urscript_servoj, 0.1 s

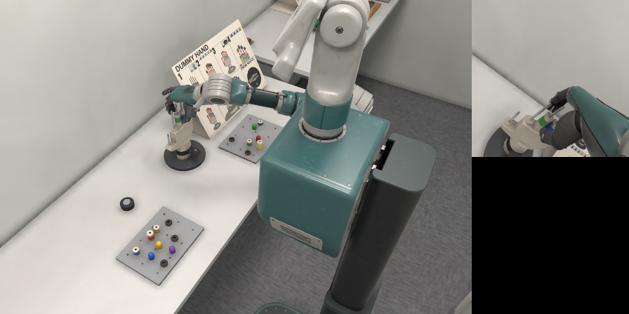R joints 18 47 -22 111 20 -61 36, 582 -258 967, 28 -5 -96, 96 -2 28, 38, tips 15 23 124, 21 77 126, 4 75 126, -16 134 108, -35 118 92. Torso joints 777. Base. Camera -84 523 1809, 35 -60 -71, -86 -50 0
servoj([0.3101, 0.8149, -0.3830, 1.9435, 0.3425, -1.0702, 0.6283])
rq_move(154)
set_thumb([0.015, 0.023, 0.124])
set_index([0.021, 0.077, 0.126])
set_middle([0.004, 0.075, 0.126])
set_ring([-0.016, 0.134, 0.108])
set_little([-0.035, 0.118, 0.092])
set_torso([0.777])
set_base([0.000, 0.000, 0.0000])

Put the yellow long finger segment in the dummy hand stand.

servoj([0.3372, 0.8231, -0.3779, 1.9561, 0.3693, -1.1015, 0.6196])
set_thumb([0.015, 0.024, 0.124])
set_index([0.021, 0.076, 0.125])
set_middle([0.004, 0.075, 0.125])
